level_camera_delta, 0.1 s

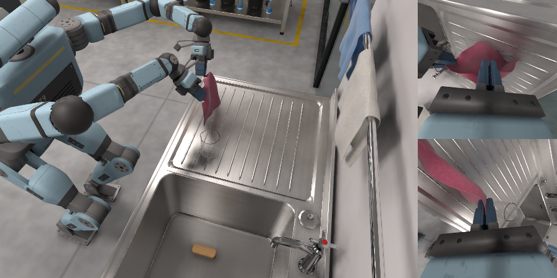R -26 771 866, 67 73 -13, 51 -58 -64, 2. L -30 768 1002, -4 84 -54, 36 52 77, 2. Camera 1831, 0 76 65, 100 0 0

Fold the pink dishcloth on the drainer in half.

R514517494500501500498 L517515498500498500498
